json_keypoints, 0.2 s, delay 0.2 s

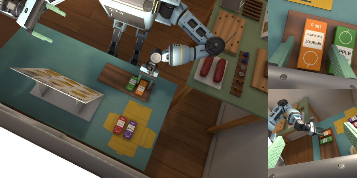R 533 -141 490, -6 94 -33, 95 -5 -30, 110. L 442 266 64, 57 -5 -82, -9 -100 0, 64. Base. Camera 904 273 1069, -38 -5 -93, -34 94 9
{"right": {"points": [539.3, -254.5, 529.3, 470.8, -138.1, 509.7, 594.6, -144.3, 470.8]}, "left": {"points": [373.6, 272.5, 162.1, 437.9, 224.1, 63.6, 445.6, 307.9, 63.4]}, "base": [0.0, 0.0, 0.000]}

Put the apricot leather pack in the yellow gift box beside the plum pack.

{"right": {"points": [539.6, -254.7, 529.3, 471.0, -138.3, 509.7, 594.9, -144.5, 470.7]}, "left": {"points": [378.5, 270.0, 154.7, 443.2, 222.2, 56.3, 450.2, 306.0, 56.0]}}
